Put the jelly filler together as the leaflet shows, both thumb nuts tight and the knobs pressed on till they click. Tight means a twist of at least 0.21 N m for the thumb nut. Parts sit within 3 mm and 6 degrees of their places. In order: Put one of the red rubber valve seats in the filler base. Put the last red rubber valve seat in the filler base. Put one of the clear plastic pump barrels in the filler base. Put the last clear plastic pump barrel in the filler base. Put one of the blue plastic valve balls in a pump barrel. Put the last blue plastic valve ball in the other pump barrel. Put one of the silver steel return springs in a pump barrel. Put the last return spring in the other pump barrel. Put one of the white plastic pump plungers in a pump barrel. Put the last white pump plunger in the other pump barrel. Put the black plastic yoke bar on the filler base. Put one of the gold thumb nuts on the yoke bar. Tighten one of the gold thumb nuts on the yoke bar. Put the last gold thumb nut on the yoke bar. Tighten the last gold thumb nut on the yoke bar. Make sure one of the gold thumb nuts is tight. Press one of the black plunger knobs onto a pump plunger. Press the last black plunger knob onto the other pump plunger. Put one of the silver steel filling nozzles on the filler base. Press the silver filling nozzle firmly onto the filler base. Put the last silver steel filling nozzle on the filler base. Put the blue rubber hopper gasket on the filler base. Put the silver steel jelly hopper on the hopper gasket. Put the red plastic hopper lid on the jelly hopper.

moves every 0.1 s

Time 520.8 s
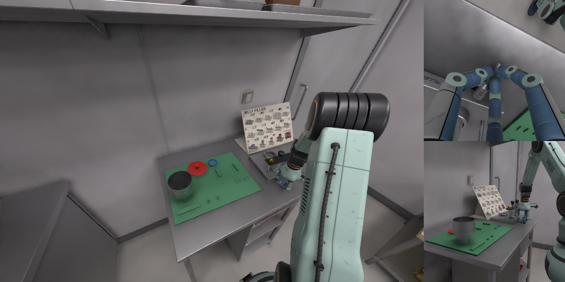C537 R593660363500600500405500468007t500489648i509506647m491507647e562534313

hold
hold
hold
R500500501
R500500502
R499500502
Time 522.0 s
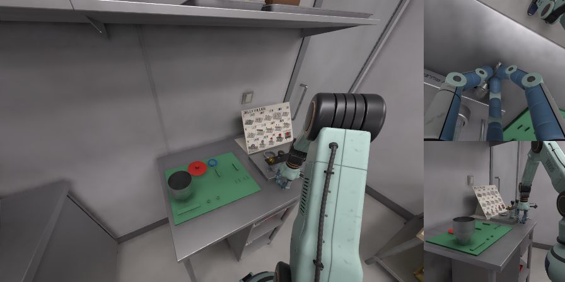C537 R593660365500600499405500468006t500489648i510506647m492506646e561534314

R498500504
R498500505
hold
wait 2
Rt500500499i501500500m498500501
R500501501t500499500i500499500m501500500
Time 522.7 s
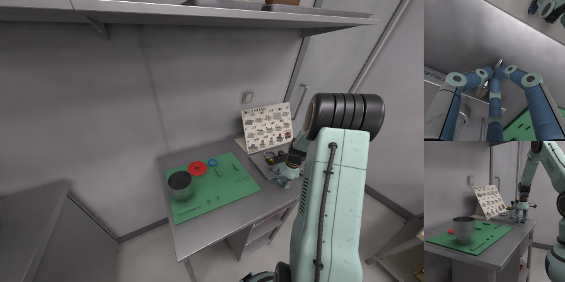C537 R593659366501600500405500468004t500489647i510505647m494506645e561535314

Rt500498500i502501500m498501500
R500501500t500497500i503502500m496502500
Rt500490500i509505500m488505501
Rt500488499i511507500m486506501
Rt500491499i508504500m490504501
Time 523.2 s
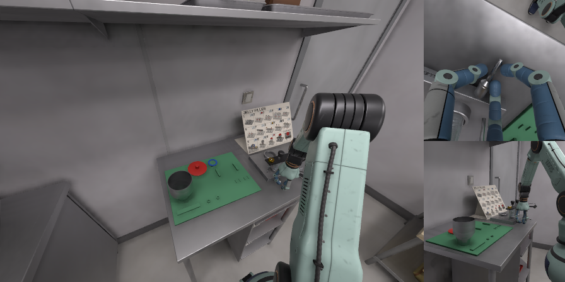C537 R593660366500600500405500468025t500478647i518510646m485511645e561534314

Rt500497500i503502500m494502501
Rt500501500m496500501
R501500497
R503500493t500501500m497499501
R503500490
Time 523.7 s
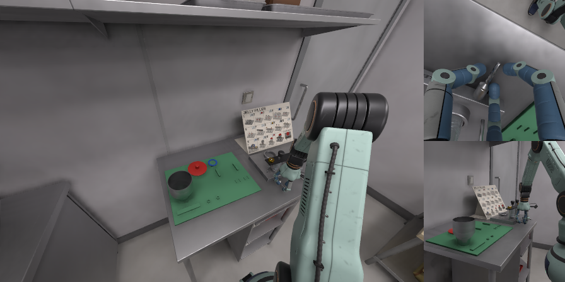C537 R593660364500600500405500468029t500478646i519511646m479511647e561534313

R503500489m500499500
R503500489m502500500
R503501489
R503501489
R503500490
